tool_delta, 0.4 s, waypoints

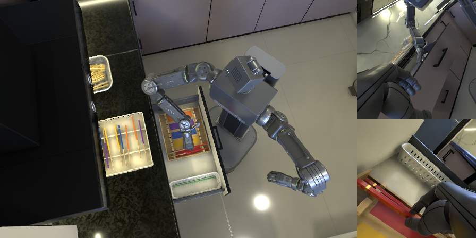R 56 1800 439, 5 99 -9, 16 -10 -98, 0, tips 16 32 104, 17 47 106, 4 29 64, -7 28 54, -17 30 50. L 494 1625 235, -31 94 15, 85 34 -40, 36, tips 13 -15 105, 18 -63 105, 3 -64 106, -10 -64 102, -23 -66 92. Base. Camera 1847, -1 94 33, 100 1 0

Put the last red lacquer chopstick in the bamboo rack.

R500497515500501503500t501507498i500492497m500500500r500500500l501500500 L500500500500500500501t500501499i500500500r500500500l500500500 B500500500
